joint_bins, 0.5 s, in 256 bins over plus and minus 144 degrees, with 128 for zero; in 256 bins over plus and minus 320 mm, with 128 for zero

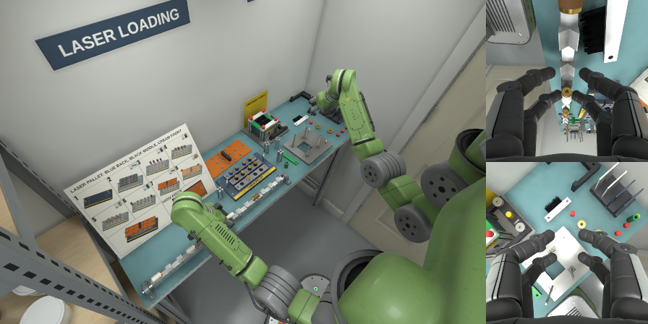R joints 19 -3 86 40 132 115 -112, 594 -422 166, 39 -31 -87, -62 -78 1, 30, tips 19 -23 146, 18 23 147, -18 23 147, -18 -23 147. L joints 12 -14 73 54 145 153 -62, 496 175 47, 2 -44 -90, 100 4 0, 30, tips 18 23 147, 18 -23 147, -18 -14 148, -18 14 148. Torso joints 684. Base. Camera 151 381 874, 48 -40 -78, -64 -77 0

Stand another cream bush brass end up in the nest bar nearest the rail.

128 128 128 128 128 128 128 61 128 128 128 128 128 128 128 128 128 128 128 128 110 132 132 124 111 124 130 61 128 128 128 128 128 128 128 128 128 128 128 128 128 128 128 128
